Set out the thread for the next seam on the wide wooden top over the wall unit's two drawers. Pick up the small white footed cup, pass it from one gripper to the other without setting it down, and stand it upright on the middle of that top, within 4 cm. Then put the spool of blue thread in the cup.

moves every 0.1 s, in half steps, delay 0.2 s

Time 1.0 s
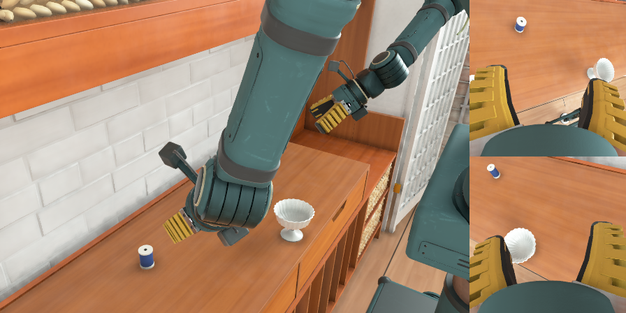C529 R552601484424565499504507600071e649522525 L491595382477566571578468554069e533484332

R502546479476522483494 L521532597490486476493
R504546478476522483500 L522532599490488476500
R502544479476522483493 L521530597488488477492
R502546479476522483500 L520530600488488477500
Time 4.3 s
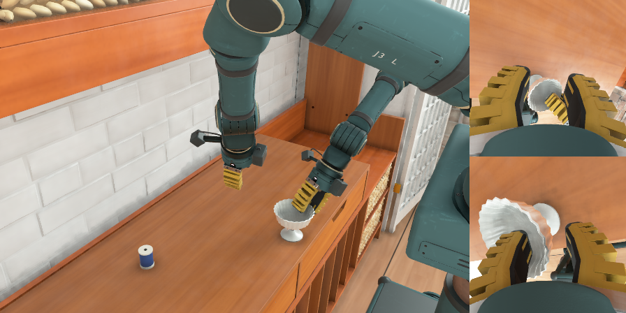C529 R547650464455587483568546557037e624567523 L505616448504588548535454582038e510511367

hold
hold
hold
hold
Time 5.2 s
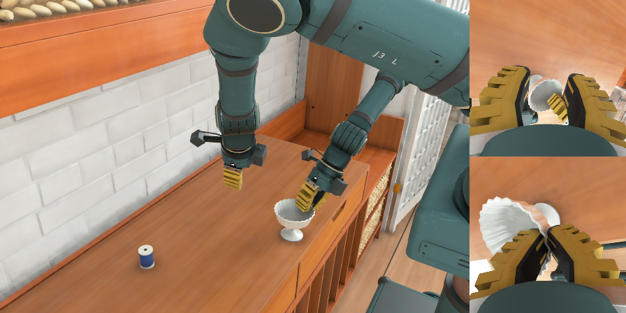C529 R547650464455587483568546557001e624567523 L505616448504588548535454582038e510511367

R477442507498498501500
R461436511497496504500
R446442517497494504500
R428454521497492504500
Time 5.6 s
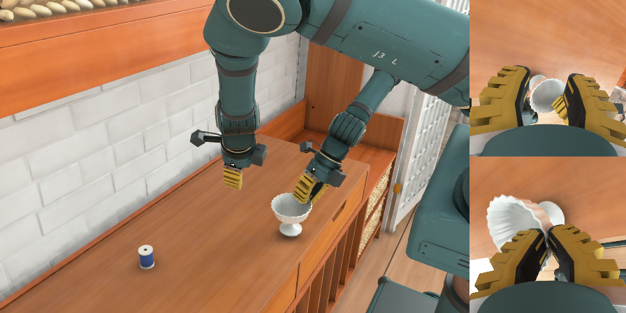C529 R545642465454587482567547557007e622560524 L505616448504588548535454582038e510511367

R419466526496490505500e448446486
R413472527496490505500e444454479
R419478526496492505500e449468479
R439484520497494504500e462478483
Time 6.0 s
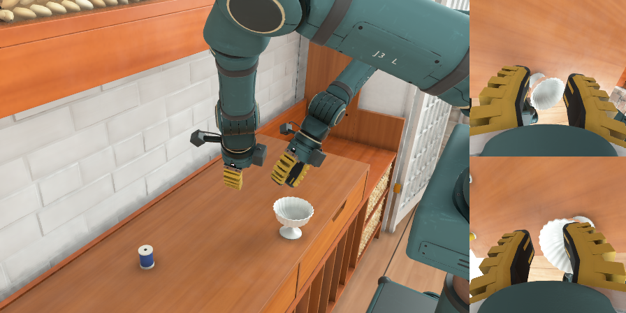C529 R531632469453585478563550560037e613547522 L505616448504588548535454582038e510511367

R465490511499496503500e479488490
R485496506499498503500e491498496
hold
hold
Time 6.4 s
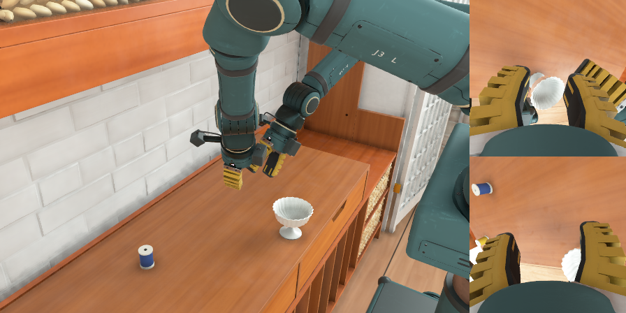C529 R518629473452584474558553562060e604542519 L505616448504588548535454582038e510511368

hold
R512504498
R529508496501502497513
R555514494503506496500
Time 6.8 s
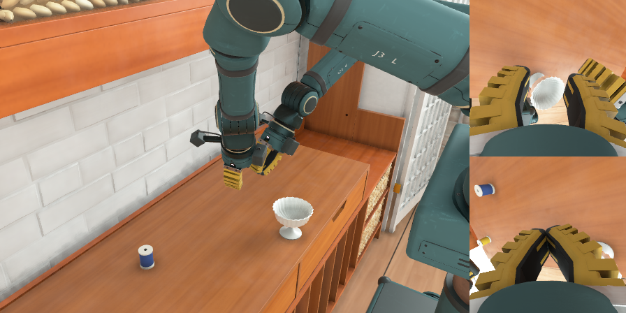C529 R517628474452583473558553562000e604542519 L505616448504588548535454582038e510511367

R580520490504508495523
R596526486504508495500e572536526 Le500502500
R601526486502508495528e581544526
R595526487502508495500e575540520
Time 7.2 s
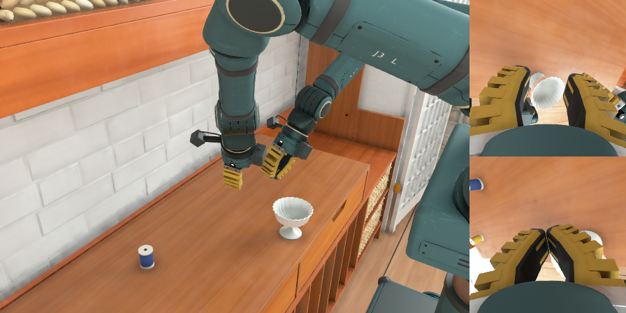C529 R528631472453585477561551561009e611543522 L505616448504588548535454582038e510511367

R588524488504508495500
R567518490503506496500
R540512495501504497500
R517506498
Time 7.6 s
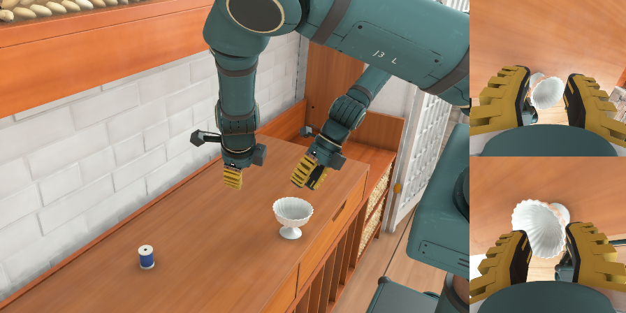C529 R548636470454587482566547558038e627552526 L505615448504588548535454582038e510511367

hold
hold
R500500500
hold
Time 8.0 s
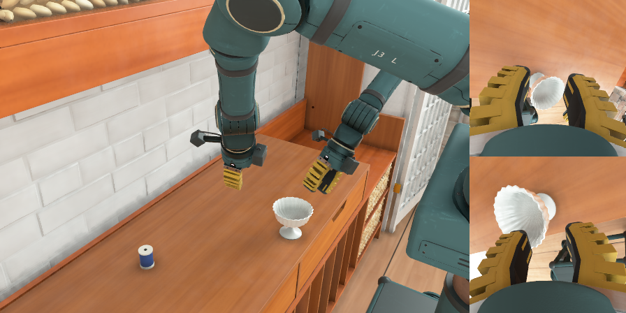C529 R554638469455588483568546557038e631554527 L505616448504588548535454582038e510511368

R496506497
R491516496
R480530492
R475542490
R475544490
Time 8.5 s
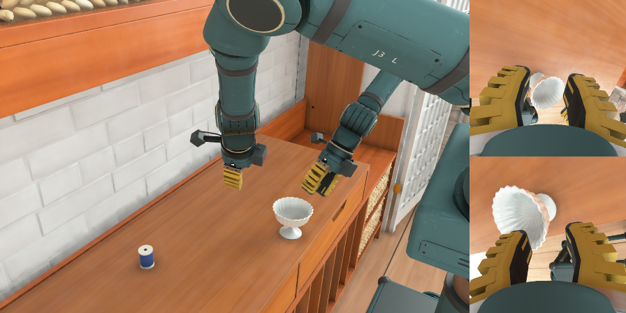C529 R553640469455588483568546557038e630556526 L505616448504588548535454582038e510511368

R480536492
R486526494
R494516496
R497506499
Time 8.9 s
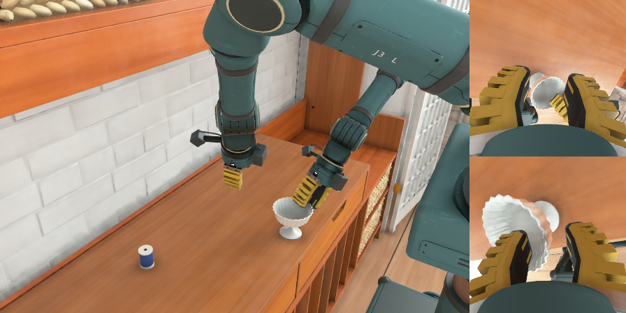C529 R547649466455588482568546557038e625564524 L505616448504588548535454582038e510511368

hold
hold
R500500500500500500462
hold
hold
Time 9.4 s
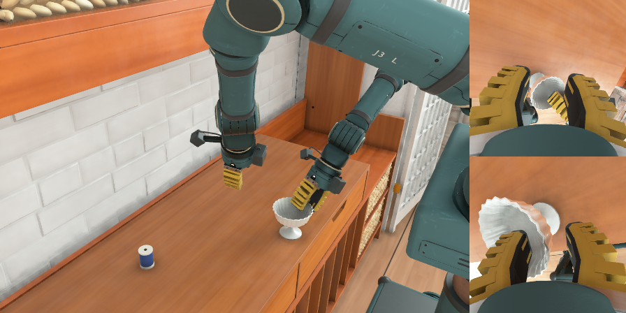C529 R547650466455588483568546557038e624566523 L505616448504588548535454582038e510511368

hold
hold
hold
hold
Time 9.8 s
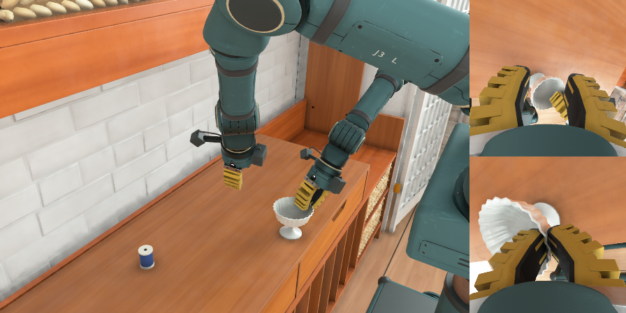C529 R547650466455588483568546557002e624565523 L505616448504588548535454582038e510511368

hold
R500494500
R498482501
R488462504
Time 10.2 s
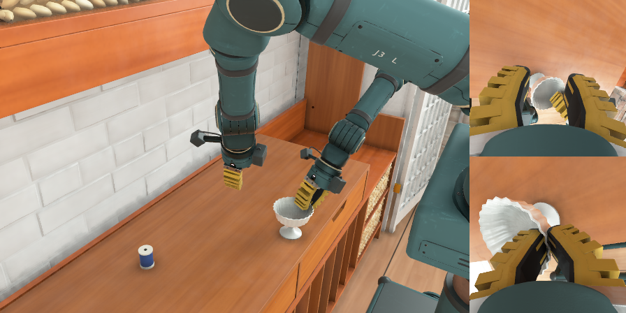C529 R547650466455588483568546557001e624565523 L505616448504588548535454582038e510511368

R478444505498498501500
R462434509499494503500
R447438514497494504500
R430450518496492505500
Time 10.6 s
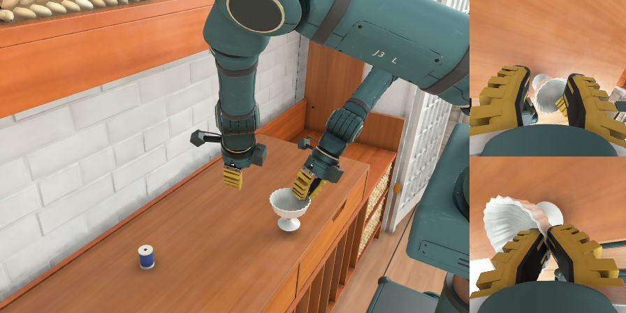C529 R544641467455587482567547558001e622559524 L505616448504588548535454582038e510511368

R418462520496490505500e445448485
R414470522496490505500e444458479
R417474522494490505500
R438482516496494505500
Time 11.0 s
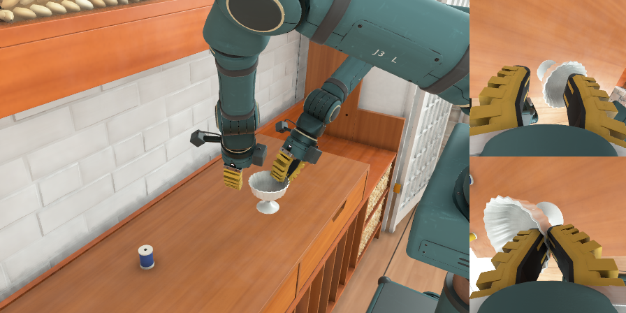C529 R529632471454586477562550561001e612546522 L505616448504588548535454582038e510511368

R464490509497496504500
R485496506
R496498502
hold
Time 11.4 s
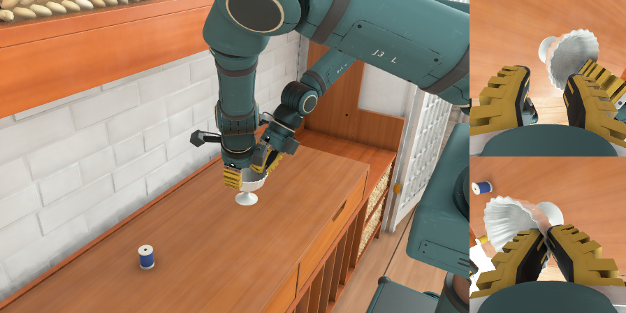C529 R517628474453584472558553562001e604541519 L505616448504588548535454582038e510511368

hold
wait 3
R503500501
hold
hold
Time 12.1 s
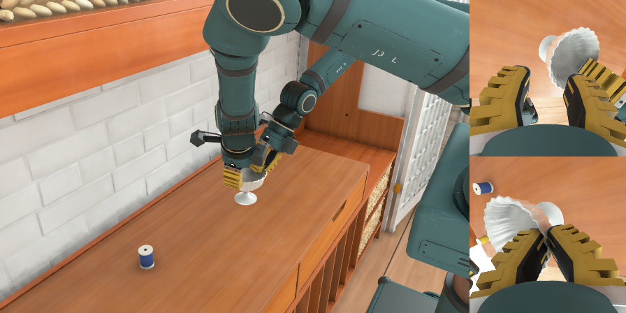C529 R517628474453584472558553562001e604541519 L505616448504588548535454582038e510511368

hold
L500508504
L501518511498500501500
L502532521
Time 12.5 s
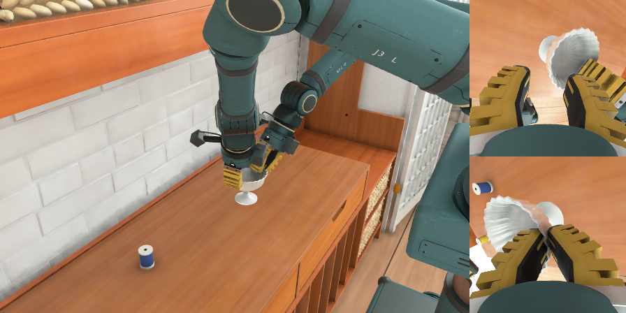C529 R517628474453584472558553562001e604541519 L505616448504588548535454582038e510511368

L504544529498498501500
L503546528498498501500
L503540523
L500528513
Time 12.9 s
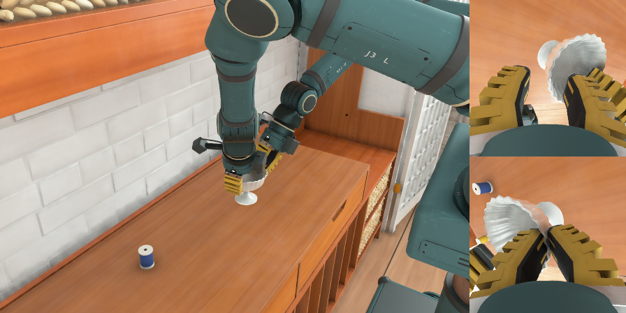C529 R517628474453584472558553562001e604541519 L505622452503588547534455582038e510514375

L499514507
L502506504
hold
hold
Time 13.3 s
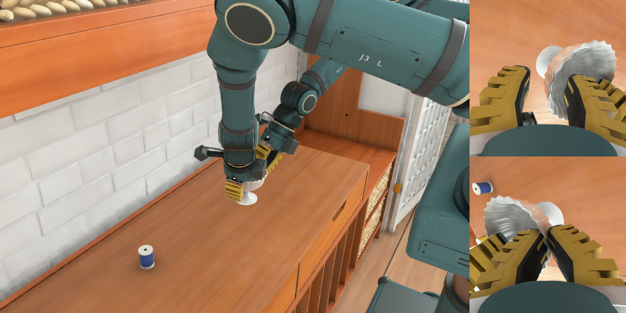C529 R517628474453584472558553562001e604541519 L506628455503588547534455582038e510518382

L497500499500500500462
hold
L500500500
hold
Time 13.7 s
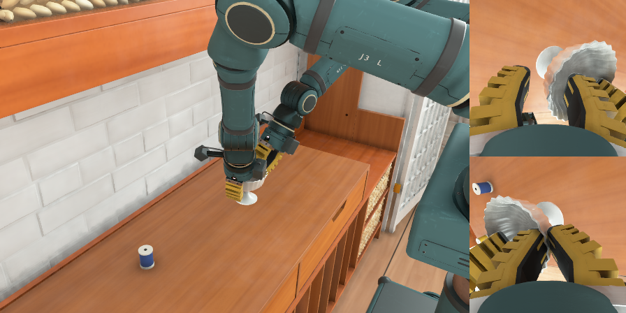C529 R517628474453584472558553562001e604541519 L505629456503588547534455582038e510518383

hold
R500500500
hold
hold
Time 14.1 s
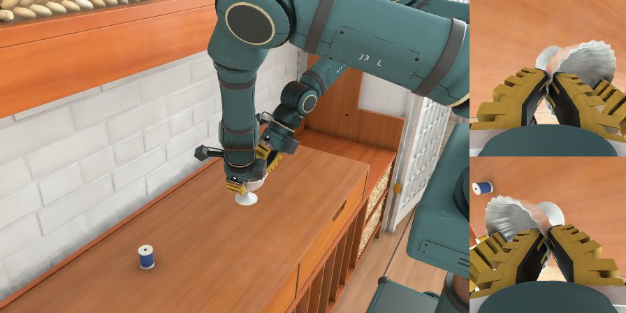C529 R517628474453584472558553562001e604541519 L506629456503588547534455583002e510518383

hold
R500500500500500500524
hold
hold
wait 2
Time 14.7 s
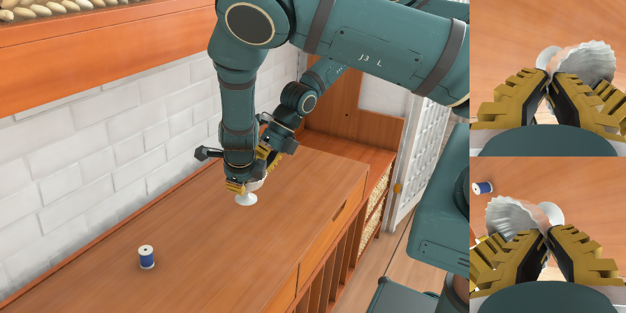C529 R517629474453584473558553562001e603541519 L506629456503588547534455583001e510518383

hold
R503496501
R506488504
R517472511 L498502501
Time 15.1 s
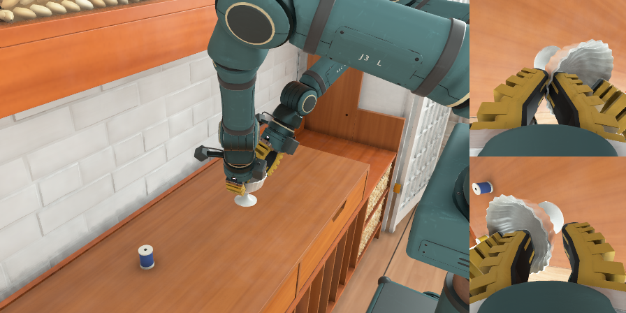C529 R517629474453584472558553562031e604541519 L506629456503588547534455583001e510518383

R532454518 L494508501
R549446524500500500521 L485518506504500498500
R564450528 L472534510506500499500
R573458532500500500540e581454517 L463546512508500498500
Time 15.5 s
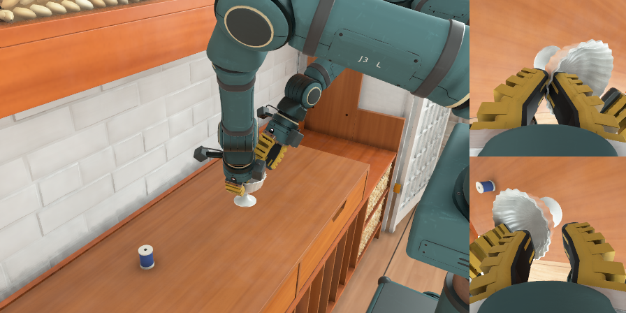C529 R521623476453584473558553562031e608536520 L505630456503588547534455583001e510519382

R582460537500500500540 L460554514508500498500
R575466531499500498540 L465554511506498499500
R556474521499500498530 L475550508
R534488514 L485544506503500501500
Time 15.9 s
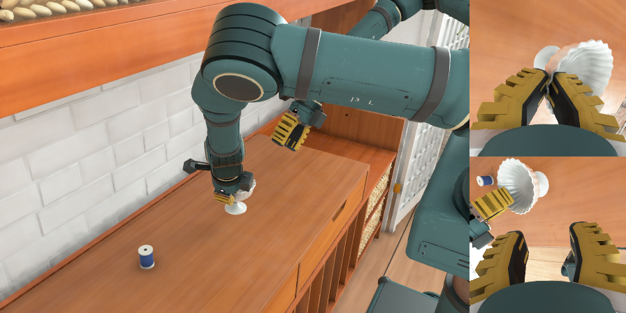C529 R536613483453584473558553562056e624525523 L498639458504586550534452581001e505536375

R514496506 L492534502
L498522501
R500500500 L500512500
hold
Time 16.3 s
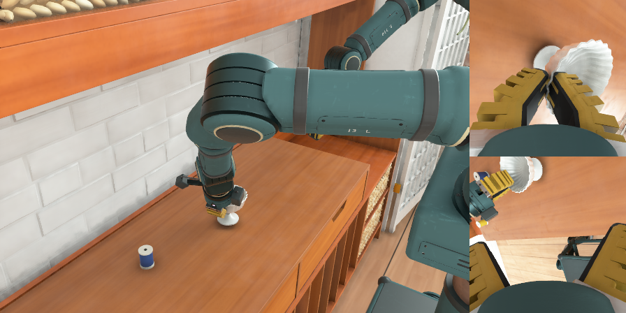C529 R544609486453584473558552562087e632520523 L494648460504585552533450580001e504548374

hold
L500502500
R500500500
hold
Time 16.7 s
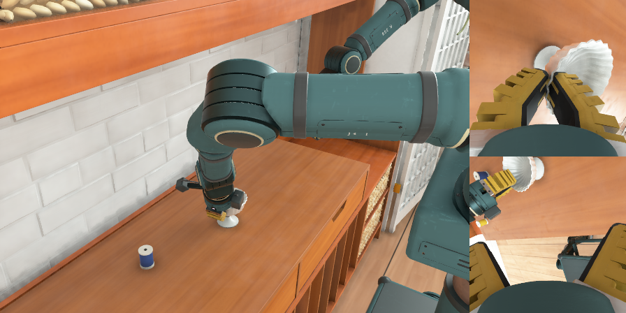C529 R544609486453584473558552562087e632521524 L494649460504585552534450580001e504549375

L500502500500500500524
hold
hold
L500500500
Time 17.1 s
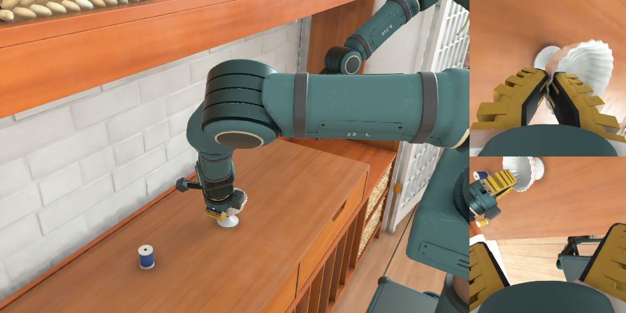C529 R544609486453584473558552562087e632521524 L494650460504585552534450580001e504549375

hold
hold
L501494497
L500486491
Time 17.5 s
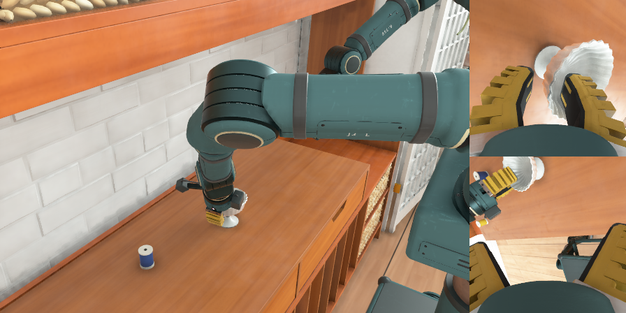C529 R544609486453584473558552562087e632521524 L494650460504585552534450580032e504549375

L496470479
L489452465499500503500
L474452455493500508503
L456472449486500516500
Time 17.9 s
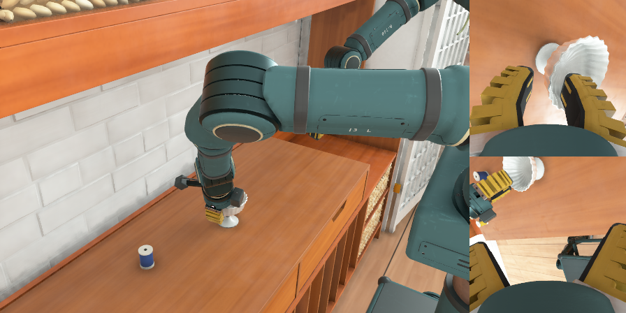C529 R544609486453584473558552562087e632521524 L494645457504585552534450580032e504546373

L439492448481500523509e511438530
L425504446479498529500e517442554
L420506445477498530514e523446571
L421508444477498530500e530456588
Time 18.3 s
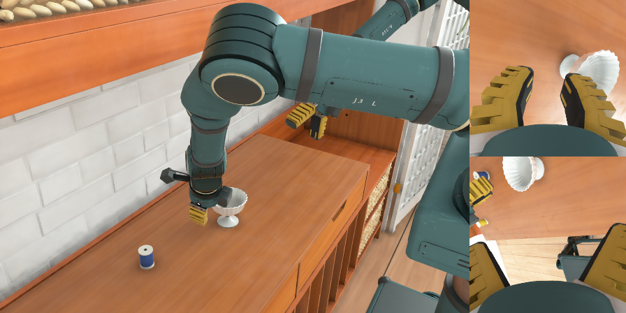C529 R544609486453584473558552562087e632521524 L484640446492590543539463584037e505533372

L428504452480498526505
L442502462482500523500e516490544
L452502468485500519500e498508501
L456504471489498517500e491514482
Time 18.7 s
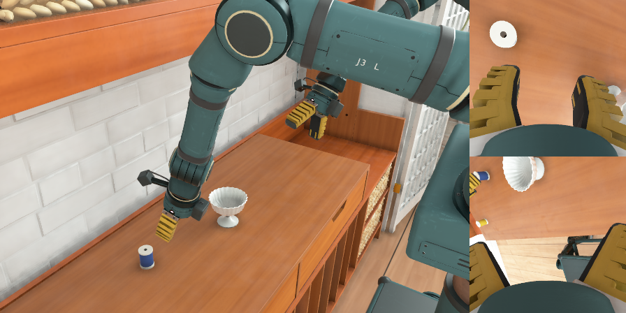C529 R544609486453584473558552562087e632520524 L470641436475592530543483588053e510524387

L464504474489498514500e491514482
L472502481490500512500e494512488
L483502489
hold
